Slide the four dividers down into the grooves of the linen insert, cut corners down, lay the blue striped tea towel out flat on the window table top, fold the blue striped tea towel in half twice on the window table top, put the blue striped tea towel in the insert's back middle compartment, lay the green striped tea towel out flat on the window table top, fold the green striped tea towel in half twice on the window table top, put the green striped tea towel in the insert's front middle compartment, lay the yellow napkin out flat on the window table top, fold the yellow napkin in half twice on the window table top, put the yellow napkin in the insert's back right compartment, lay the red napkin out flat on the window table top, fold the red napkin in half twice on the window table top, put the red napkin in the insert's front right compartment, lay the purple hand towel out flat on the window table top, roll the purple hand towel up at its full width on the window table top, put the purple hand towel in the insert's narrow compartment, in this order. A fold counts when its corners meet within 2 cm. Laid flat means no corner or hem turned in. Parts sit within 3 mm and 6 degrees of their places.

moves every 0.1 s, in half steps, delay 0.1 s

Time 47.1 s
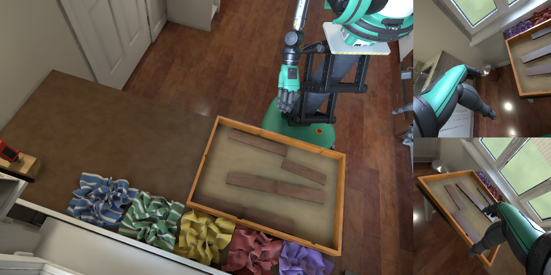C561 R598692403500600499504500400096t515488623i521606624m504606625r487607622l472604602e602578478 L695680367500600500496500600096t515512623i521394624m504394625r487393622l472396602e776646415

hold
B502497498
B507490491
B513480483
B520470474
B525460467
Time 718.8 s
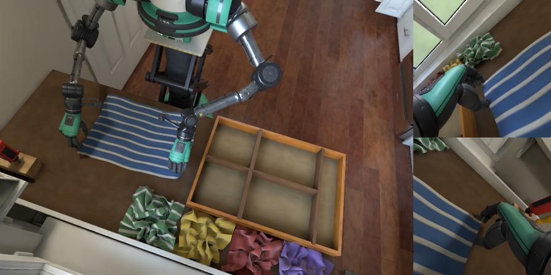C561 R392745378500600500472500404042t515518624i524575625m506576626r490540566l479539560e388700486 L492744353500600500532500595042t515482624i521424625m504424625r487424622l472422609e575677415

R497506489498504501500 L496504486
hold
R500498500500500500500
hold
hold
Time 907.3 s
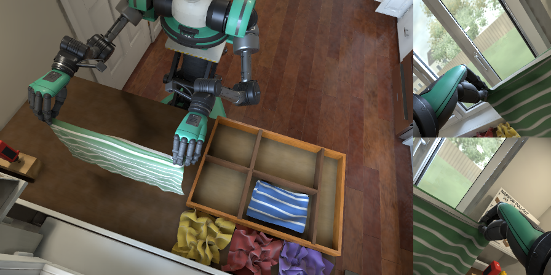C561 R406661352479576438475435428000t514548621i518558626m504552624r488549622l472551610e409697461 L497661322480576439524565572000t515461625i521448626m505450626r488453622l473451609e561697410

R511500468 L518500466 B487489500
R513500470 L518500468 B487489500
R512500472 L517498469 B488489500
R510500474 L515498471 B488490500
R510500472 L513502470 B489490500
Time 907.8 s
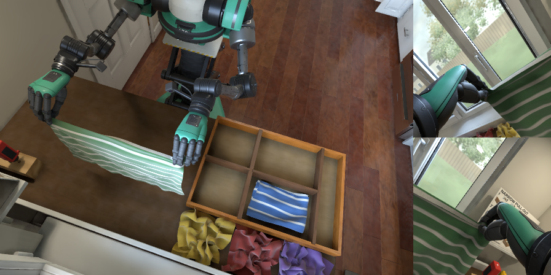C561 R406661352479576438475435428000t514548621i518558626m504552624r488549622l472551610e410694464 L497660322480576439524565572000t515461625i521448626m505450626r488453622l473451609e558694416

R510500474 L515502471 B489490501
R509500476 L513500475 B490491501
R508502477 L513502477 B490492500
R510498480 L513500477 B491492500
R508500479 L513500477 B492492500
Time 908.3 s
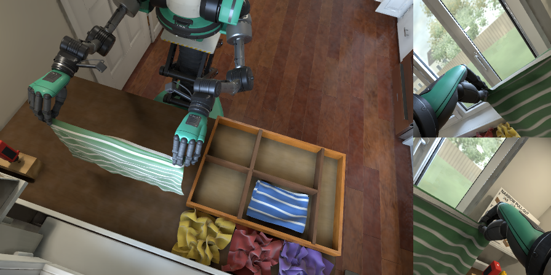C561 R406661352480576438475435428000t514548621i518558626m504552624r488549622l472551610e411690467 L498661322480576439524565572000t515461625i521448626m505450626r488453622l473451609e555691422

R505500483 L510498480 B493493500
R504502485 L509500482 B493494500
R504500485 L511502484 B493495500
R505500489 L512500489 B495496500
R505500491 L509500490 B496496500
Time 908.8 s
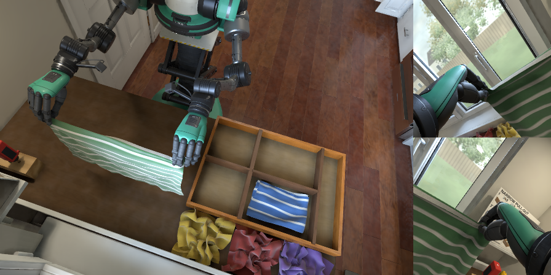C561 R406661352479576438475435428000t514548621i518558626m504552624r488549622l472551610e411688469 L497661322480576439524565572000t515461625i521448626m505450626r488453622l473451609e552689426

R503502490 L507502490500500500500 B497497500
R500502494 L505502491 B497498500
R499498498 L505498495 B498499500
hold
hold
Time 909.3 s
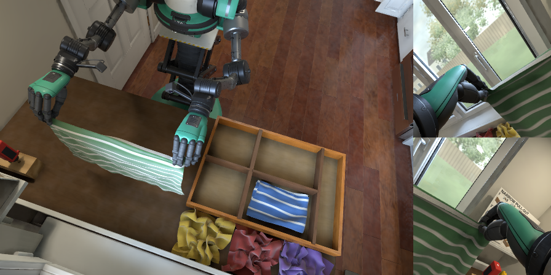C561 R406661352479576438475435428000t514548621i518558626m504552624r488549622l472551610e412687470 L498661322479576439524565572000t515461625i521448626m505450626r488453622l473451609e551688428

hold
R500500500 L500500500500500500500
hold
hold
hold
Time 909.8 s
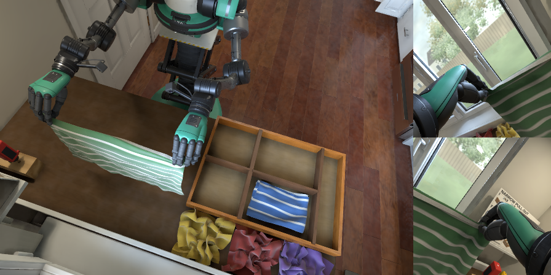C561 R406661351479576438475435428000t514548621i518558626m504552624r488549622l472551610e412686470 L497660322479576439524565572000t515461625i521448626m505450626r488453622l473451609e551688428

hold
hold
hold
R495504511 L497504510
R492510521 L492510521
R487518532 L485518531
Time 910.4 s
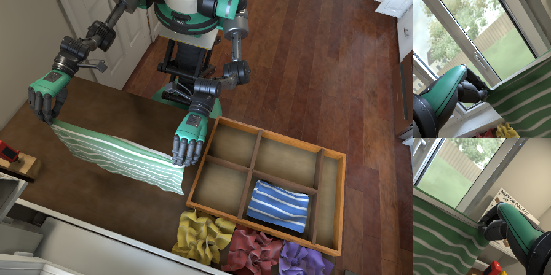C561 R406661352479576438475435428000t514548621i518558626m504552624r488549622l472551610e412687470 L497661322479576439524565572000t515461625i521448626m505450626r488453622l473451609e551688428

R485524539 L479522538
R481530546 L474530547
R477532552 L473534553
R476534556 L473536557501500498500
R480536555502498501500 L475538557
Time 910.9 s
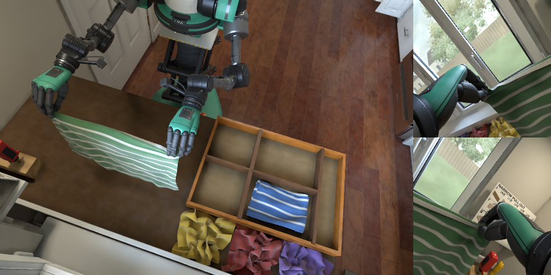C561 R402668362479576438475435428000t514548621i518558626m504552624r488549622l472551610e406697478 L492667332479576438524565572000t515461625i521448626m505450626r488453622l473451609e552697432

R485540554 L484540558
R493542554 L492542556
R504548553 L504544551
R511548551 L512548547
R517550551 L516548546
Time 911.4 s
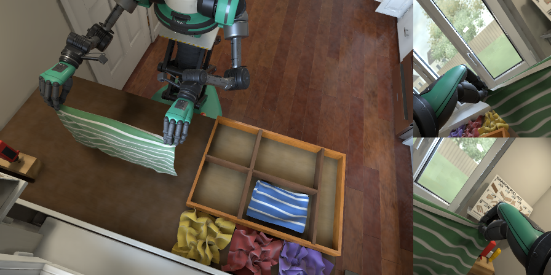C561 R399680377479576438476435428000t514548621i518558626m504552624r488549622l472551610e400710494 L489679348480576438524565572000t515461625i521448626m505450626r488453622l473451609e558711440

R517548549 L517550549
R518546547 L515548548
R516546546e494526552 L514548546
R515548548 L514548546
R515550550 L515550548e537524544
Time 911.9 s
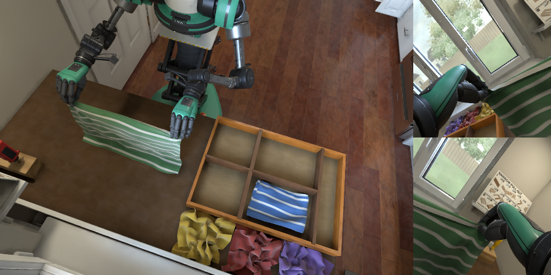C561 R403691388479576438476435428000t514548621i518558626m504552624r488549622l472551610e399717505 L493691359480576438524565572000t515461625i521448626m505450626r488453622l473451609e564719449

R515550550 L517548549
R515550548 L520548547
R515550548 L520548547
R515550548 L517548549
R515550548 L517548549
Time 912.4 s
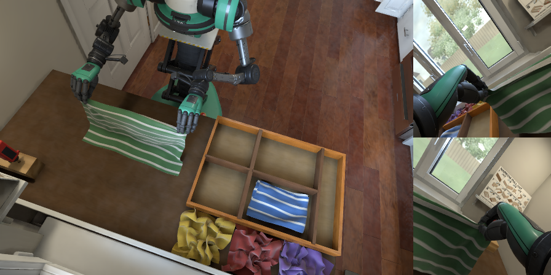C561 R407704401479576438476435428000t514548621i518558626m504552624r488549622l472551610e400723521 L497703371480576439524565572000t515461625i521448626m505450626r488453622l473451609e574725462

R515550548 L517548549
R515550548 L517548551
R515550550 L515546550
R515548550 L515546548
R517546551e517500565 L517546549
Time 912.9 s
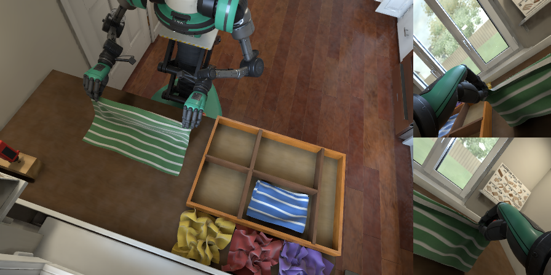C561 R411717414480576438476435428000t514548621i518558626m504552624r488549622l472551610e404727538 L502716384480576439524565572000t515461625i521448626m505450626r488453622l473451609e581729478

R517544549e519498564 L519548551
R517544551e523496565 L517548551
R515546550 L515546550
R515548550 L515546548
R515548550 L515546548e516488569
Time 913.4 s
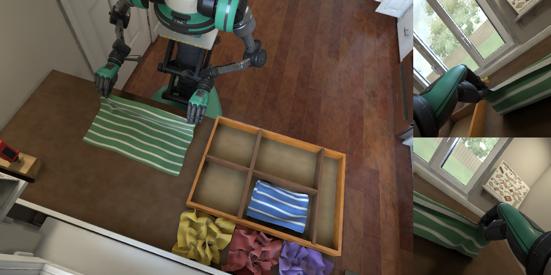C561 R415729427480576438476435428000t514548621i518558626m504552624r488549622l472551610e410726556 L506728397480576439524565572000t515461625i521448626m505450626r488453622l473451609e587729496

R517548549 L515548550
R517546549 L515546550
R515546548 L517546549
R515544550 L517546549
R515546550 L517546551
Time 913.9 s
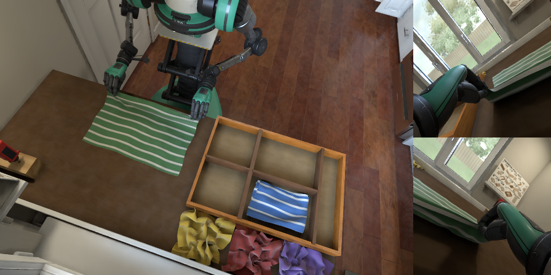C561 R420741439479576438476435428000t514548621i518558626m504552624r488549622l472551610e423723572 L510740410480576439524565572000t515461625i521448626m505450626r488453622l473451609e588725515

R517544551e565478550 L518544553
R519540551 L518542553
R518534547 L515534548e473470571
R514526539 L513526541
R508518529 L510518530
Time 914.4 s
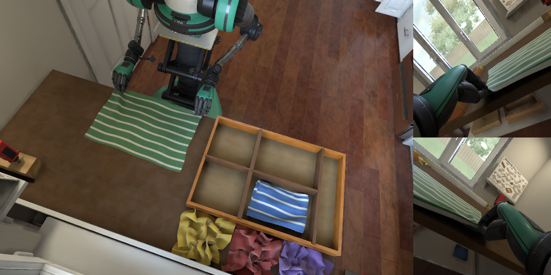C561 R424752453479576438476435428000t514548621i518558626m504552624r488549622l472551610e445716585 L515751424480576439524565572000t515461625i521448626m505450626r488453622l473451609e581717539

R505512520e528486512 L507512521e485486529
R501504511e506492508 L504506509
Re499496504
R500498500
hold
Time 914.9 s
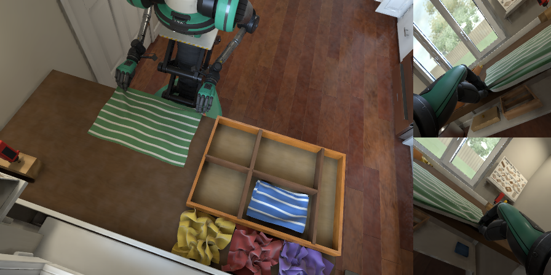C561 R425754457480576439476435428000t514548621i518558626m504552624r488549622l472551610e449714587 L516753428480576439524565572000t515461625i521448626m505450626r488453622l473451609e579715543

hold
hold
hold
Ri501480492m501494497 Lt504467483
Rt503510495i502488495m501501499r499506501l499506501 Lt502478490i499509496m499502497r499494501l498494501
Rt501489502i503504499m500512501r499513501l499514501 Lt500501498i500492500m499487500r499484501l497482501
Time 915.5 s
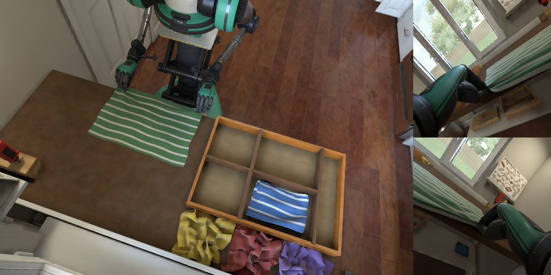C561 R426754457480576439476435428000t514548621i518558626m504552624r488549622l472551610e449714587 L516753428480576439524565572000t515461625i521448626m505450626r488452622l473451610e579715543

Rt500473503i502514499m500521501r500525501l499523500 Lt500518500i500484500m499475502r499473502l499476500
Rt500470503i500515499m500519501r501519500l501518499 Lt500522500i500481500m500480500r501482500l501483499
Rt500480501m500511500r501510499 Lt500518500i500484499r501493498l501491499
Rt500493500i500504500r500503499l501504499 Lt500506499i500492499r501496498l502495499
Rt500499500m500501500 Lt500501500
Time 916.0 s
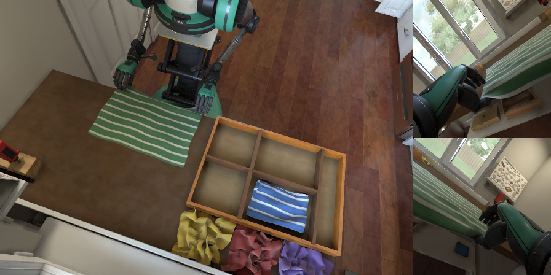C561 R425754457479576439476435428040t515519624i521574625m504574625r488574622l472575610e449714587 L516754428480576439524565572039t515481624i521427625m504426626r488429622l471426610e579715543

Rt500501500 Lr500497500l501498500
hold
hold
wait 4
R500500500 Le515500492
Le528500483
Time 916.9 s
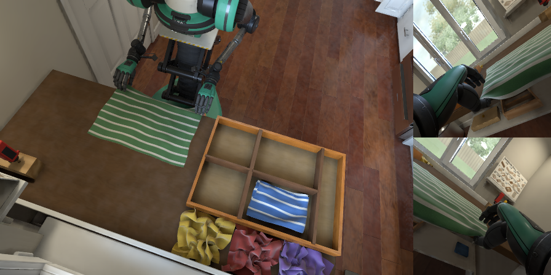C561 R425754457479576439476435428040t515519624i521574625m504575625r487575622l472577609e449714587 L516754428480576439524565572040t515481624i521426625m504426626r488425622l473423609e579715543

Le534498476
Re489500501
Re470500502
Re454498501
Re446496501
